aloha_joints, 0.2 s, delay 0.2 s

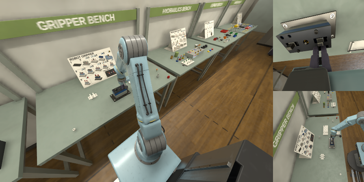R joints 20 32 6 108 -16 46 -25, 526 -128 97, 0 1 -100, 2 -100 -1, 7. Torso joints 458. Base. Camera 2 135 666, 54 -42 -73, -62 -78 0
[0.341, 0.559, 0.097, 1.893, -0.282, 0.808, -0.437, 0.09, 0.458, 0.000, 0.000, 0.000]

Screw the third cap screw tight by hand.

[0.149, 0.569, -0.160, 1.879, -0.081, 0.820, 0.298, 0.00, 0.458, 0.000, 0.000, 0.000]
